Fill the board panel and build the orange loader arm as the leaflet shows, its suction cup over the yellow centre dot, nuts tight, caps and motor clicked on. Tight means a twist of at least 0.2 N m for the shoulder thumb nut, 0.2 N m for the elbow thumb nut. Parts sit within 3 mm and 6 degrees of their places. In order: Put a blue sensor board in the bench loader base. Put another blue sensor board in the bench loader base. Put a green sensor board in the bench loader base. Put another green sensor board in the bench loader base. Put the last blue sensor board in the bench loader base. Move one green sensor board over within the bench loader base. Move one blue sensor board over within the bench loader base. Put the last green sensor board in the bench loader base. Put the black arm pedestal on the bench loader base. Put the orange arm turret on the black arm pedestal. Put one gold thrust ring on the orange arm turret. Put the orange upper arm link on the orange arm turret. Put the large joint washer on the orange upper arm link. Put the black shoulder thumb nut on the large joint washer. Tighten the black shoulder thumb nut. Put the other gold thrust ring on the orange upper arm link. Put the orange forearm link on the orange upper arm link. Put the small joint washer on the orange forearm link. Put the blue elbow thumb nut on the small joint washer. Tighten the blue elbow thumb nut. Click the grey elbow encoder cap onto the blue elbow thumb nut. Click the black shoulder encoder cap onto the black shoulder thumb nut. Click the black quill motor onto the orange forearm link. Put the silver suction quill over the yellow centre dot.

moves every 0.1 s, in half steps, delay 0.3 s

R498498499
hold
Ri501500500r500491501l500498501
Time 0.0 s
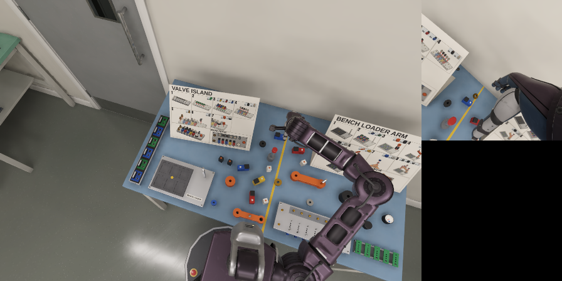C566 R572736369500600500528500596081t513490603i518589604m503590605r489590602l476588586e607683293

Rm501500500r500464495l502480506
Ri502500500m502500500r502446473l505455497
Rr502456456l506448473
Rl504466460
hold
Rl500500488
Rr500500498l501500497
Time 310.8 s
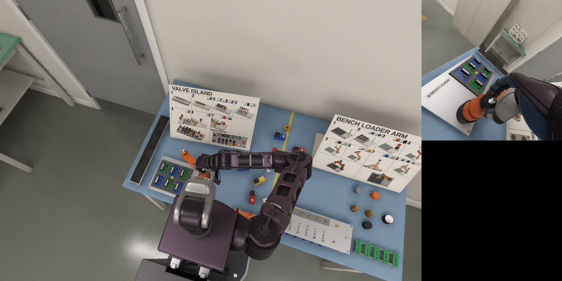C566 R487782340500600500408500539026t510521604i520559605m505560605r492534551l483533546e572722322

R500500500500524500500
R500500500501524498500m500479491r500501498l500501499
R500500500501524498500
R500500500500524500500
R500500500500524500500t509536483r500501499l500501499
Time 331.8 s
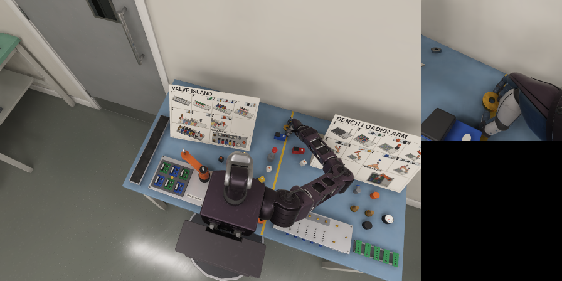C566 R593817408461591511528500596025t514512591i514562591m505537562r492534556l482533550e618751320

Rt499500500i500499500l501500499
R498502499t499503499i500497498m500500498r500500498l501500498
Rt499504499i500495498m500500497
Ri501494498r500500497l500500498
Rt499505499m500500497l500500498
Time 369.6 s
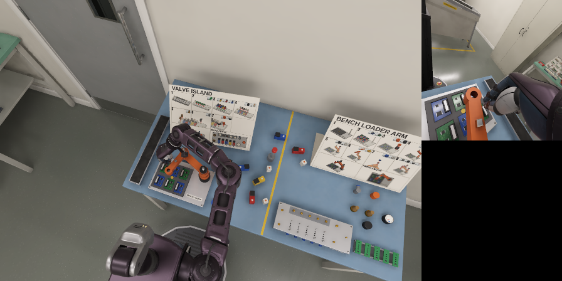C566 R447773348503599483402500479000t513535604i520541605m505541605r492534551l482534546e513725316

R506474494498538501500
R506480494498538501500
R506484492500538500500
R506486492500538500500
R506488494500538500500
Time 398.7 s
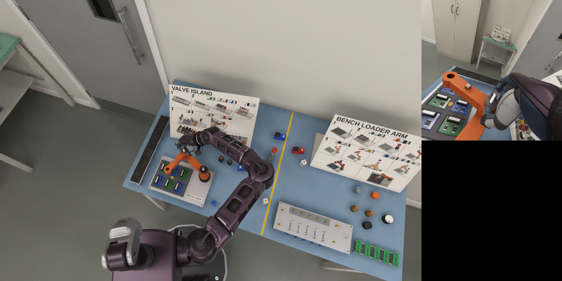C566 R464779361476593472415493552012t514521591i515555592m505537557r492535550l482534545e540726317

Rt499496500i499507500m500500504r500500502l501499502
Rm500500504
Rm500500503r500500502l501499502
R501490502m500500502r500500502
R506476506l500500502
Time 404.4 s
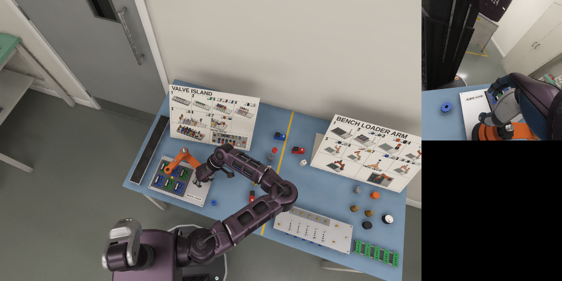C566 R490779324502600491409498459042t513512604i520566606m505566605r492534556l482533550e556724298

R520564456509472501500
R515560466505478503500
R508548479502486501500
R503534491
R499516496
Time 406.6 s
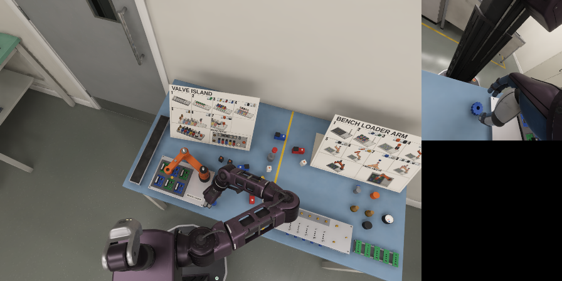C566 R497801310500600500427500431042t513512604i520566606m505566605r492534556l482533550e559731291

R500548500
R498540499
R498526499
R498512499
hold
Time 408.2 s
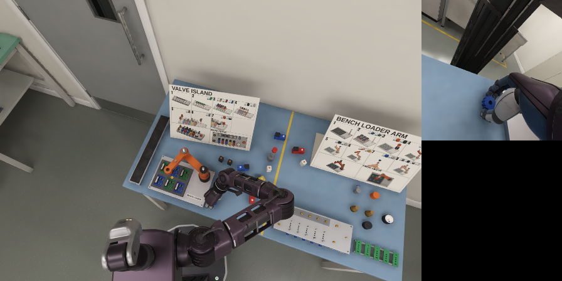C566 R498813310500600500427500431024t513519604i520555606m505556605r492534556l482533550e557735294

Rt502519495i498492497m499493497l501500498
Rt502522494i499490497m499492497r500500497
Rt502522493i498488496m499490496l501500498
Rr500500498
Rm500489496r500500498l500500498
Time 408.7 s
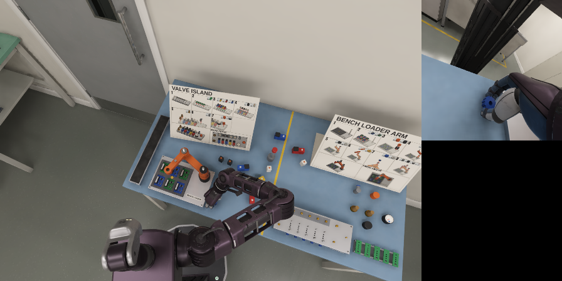C566 R498813310500600500427500431021t513521604i520553605m505555605r492534554l482533549e557735294

Rr500500498l500500498
hold
Rt501520493r500500498l500500498
R498488499
R498468499
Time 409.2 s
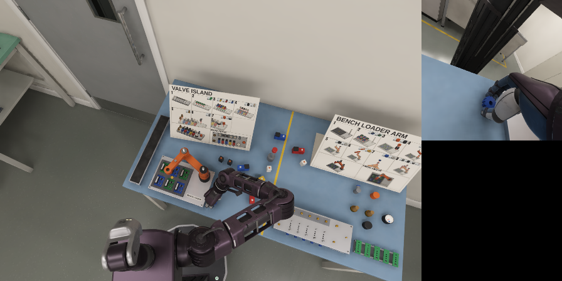C566 R498813310500600500427500431020t513521604i520553605m505555605r492533551l482533546e557735294

R495440504m500490496r500501498l500501499
R492418509500502500500
R488406516500504500500
R481404527500508500500
R472408538500512500500e493472519
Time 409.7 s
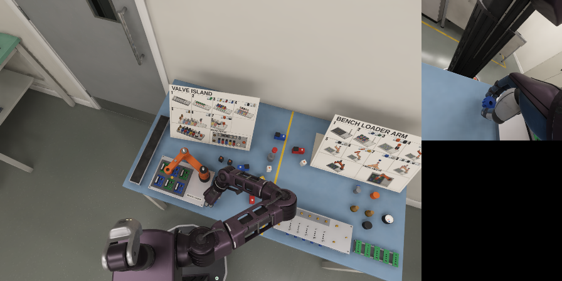C566 R497802311500600500427500432020t512521604i520553605m505555605r492534548l482534544e559731292

R465416548498514501500r499501499l500501499e488470531
R460424560498518501500e479474542
R454432568500520500500e473482548
R451444573500522500500e468486552
R449454578500522500500
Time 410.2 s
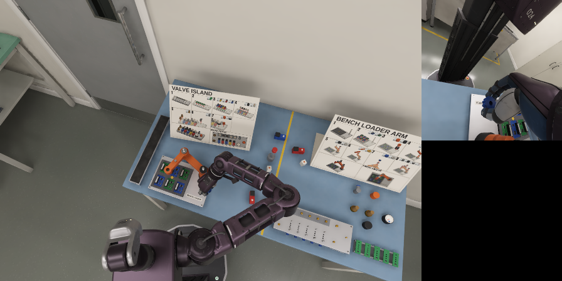C566 R490779321500600500420500440020t512521604i520553605m505555605r491535547l482535543e557724297

R445462581500524500500
R443466582502524499500
R443468582502526499500
R445472581502524501500
R449478574502522501500e453488544
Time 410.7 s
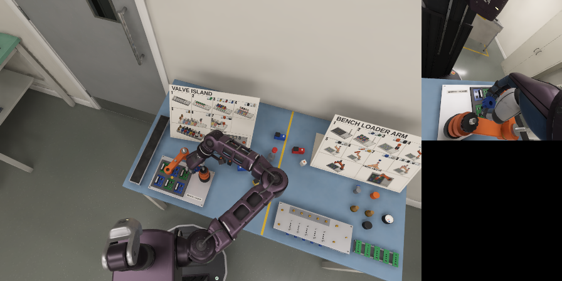C566 R477768341500600500410500457020t512521604i520553605m505555605r491535547l482535543e546721311

R457486563502520499500e456488534
R468496547502516499500e468496524
R480508529e479504515
R490510514502504501500e492504507
hold
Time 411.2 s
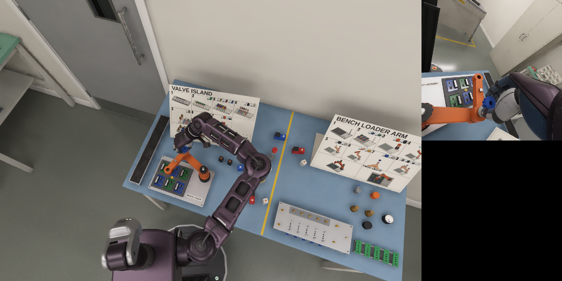C566 R465763359500600500403500475020t512521604i520553605m505555605r491535547l482535543e534718322

hold
hold
hold
hold
hold
hold
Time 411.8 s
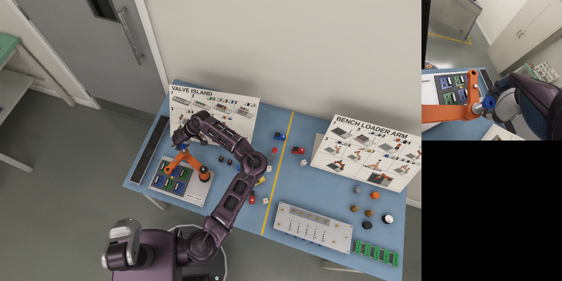C566 R464764361500600500403500476020t512521604i520553605m505555605r491535547l482535543e533719323

hold
hold
R497498497
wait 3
R499502496
R498506494
R496510495
R497510497
R498510499
R499510498
R499512496
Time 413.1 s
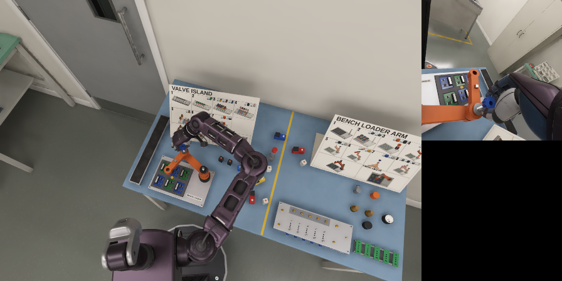C566 R464766361500600500403500476020t512521604i520553605m505555605r491535547l482535543e533720323

R497512497
R498512499
R498510499
R499510498
R499510498
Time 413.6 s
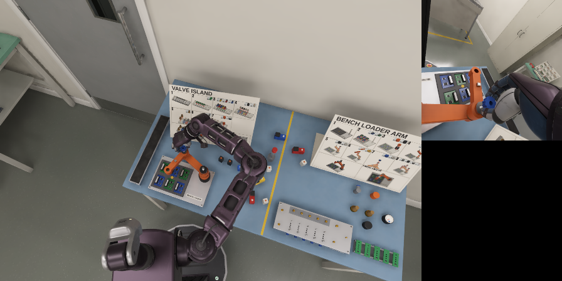C566 R464769361500600500403500476020t512521604i520553605m505555605r491535547l482535543e533721323

R499510498
R497512497
R497512497
R498510499
R498498499
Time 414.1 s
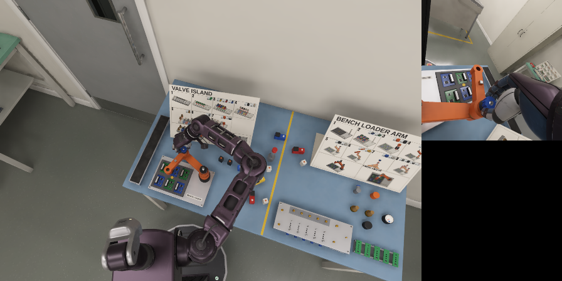C566 R464772361500600501403500476020t512521604i520553605m505555605r491535547l482535543e533723323

hold
hold
hold
hold
hold
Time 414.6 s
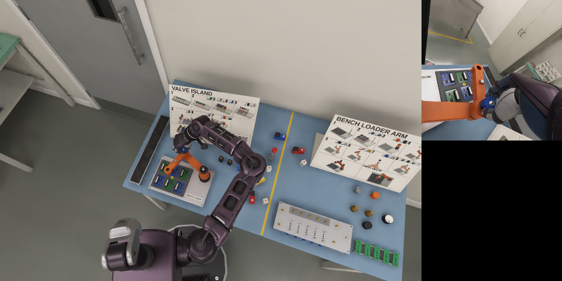C566 R464773361500600500403500476020t512521604i520553605m505554605r491535547l482535543e533723323

R499500496500514500500
R497500497500530500500
R498500499500548500500
R498500499500562500500
R498498499500568500500t504522493i499490497r500501500
R499498498500568500500e522474483
R500500500500568500500
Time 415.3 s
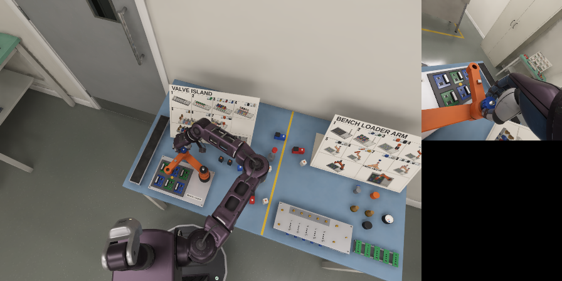C566 R464773361500600500400500501020t511521604i520552605m505555605r491535547l482535543e538722319

R499500498500568500500
R499498498500556500500
R499500498500542500500
R499500498500524500500t505520494m500488496
hold
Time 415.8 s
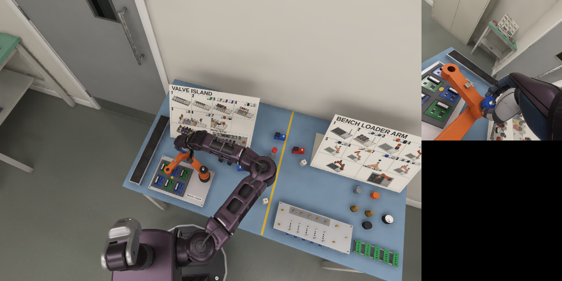C566 R464773361500600500418500557020t511522604i521553606m505556605r491536547l482535543e541717317

hold
hold
Rt503515496i498491497m499491496
Rt501505499i499497499m500497499
Rt500499500i500501500m500501500
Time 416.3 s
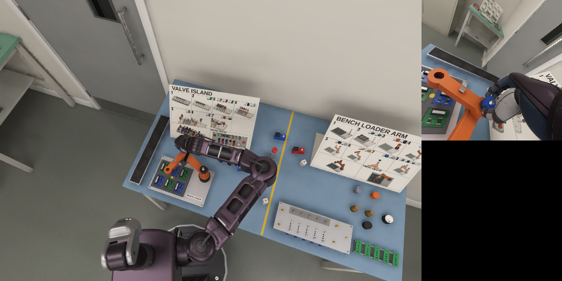C566 R464773361500600500427499568020t512522604i521553606m506555605r491536547l482535543e541718317

Rt500497500i500503500m500503500
Rt500495500i500505500m500505500
Rt501484500i501516499m500512500r500500501l500499503
Rt501475500i499528499m500525499r500498505
Rt501475499i499528499m499524500r500499504l501498505
Rt500484499i499517499m499519500l500500503
Rt500492498m499510499r500499503l500500502
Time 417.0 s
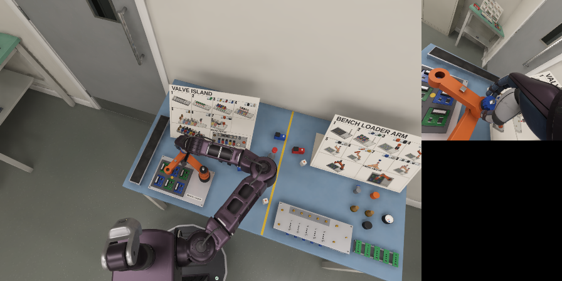C566 R464773361500600500427500568041t512511604i521565606m506565606r491536548l482534544e541718317

Rt500497499i500502499m500505499l500500501
Rr500499503l500500501
hold
Rl501500501
Rr500500501
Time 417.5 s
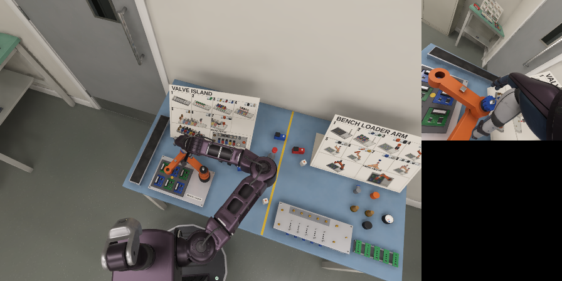C566 R464773361500600500427500568081t513490603i520588605m505590605r491534554l482533548e541718317

hold
hold
Rl500499501
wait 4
R502498487
R506498473
R510496465e518494482
R512496465e518492482
R515496473
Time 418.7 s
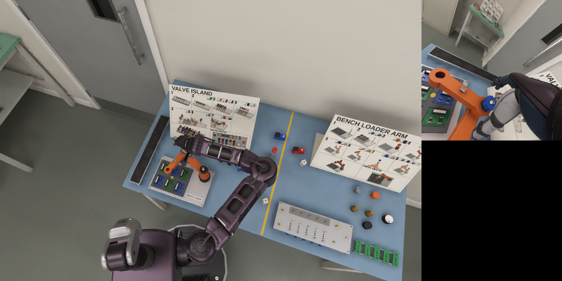C566 R465773359500600500427500568081t513489603i520589604m505590605r492533556l482532550e542718315

R516498485
R520502496
R521500508
R525500513m499497501
R526500517i499497501m498494501
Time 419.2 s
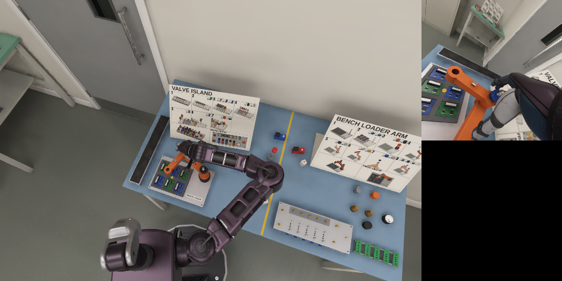C566 R468772353500600500427500568081t513489603i520589604m505590605r492533556l482532550e546717312

R529500514m498493502
R530500508i497494503m498494502
R527500498i496490504m500499500
R520500490i497488505m500501500
R511500482i499488505
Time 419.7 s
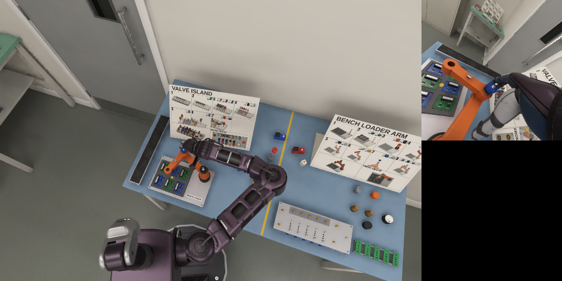C566 R474772357500600500426500568081t513489603i522597601m505589605r492533556l482532550e549717308

R503500476i501489504
R494500473i501493502m500501500
R486500473i502497501
R482500474i502503499
R478500475i502506498
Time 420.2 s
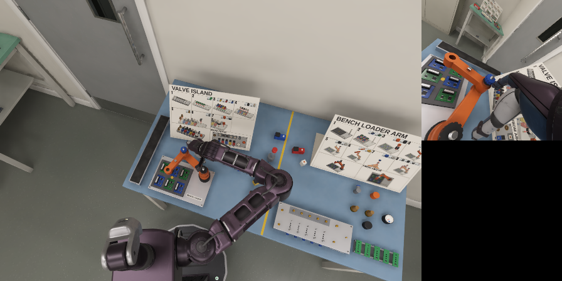C566 R478772354500600500427500568081t513489603i518584606m505589606r492533556l482532550e552717305

R473500479
R468500483i501505498
R467502489m504507498
R470502499m504510498
R478502509m504511498
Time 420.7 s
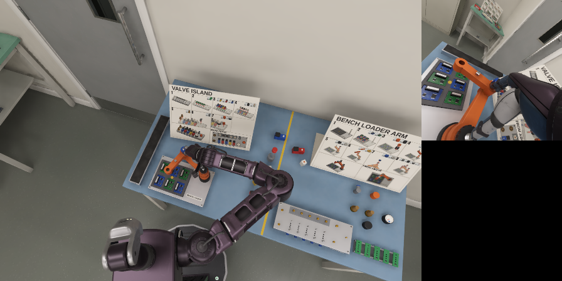C566 R475772349500600501428499569081t513489603i520584606m501584606r492533556l482532550e552717305

R486502515m502508498
R495500518m501504499
R500498521m498498501
R507498523m498496501
R514500525m497494501
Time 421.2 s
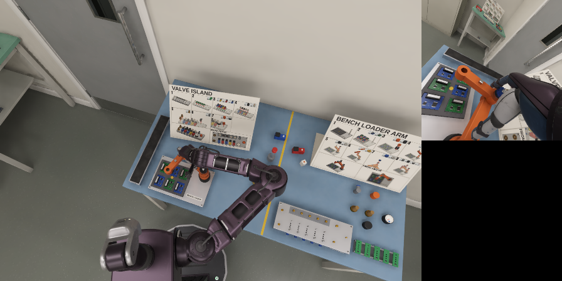C566 R469773349500600500427500568081t513489603i520585606m508594604r492533556l482532550e548718310

R522500525m497494501
R527500521i499504499m496493502
R532502515i497502499m496492501
R534502508i496498501m497493501
R529500500i495493503m499497500
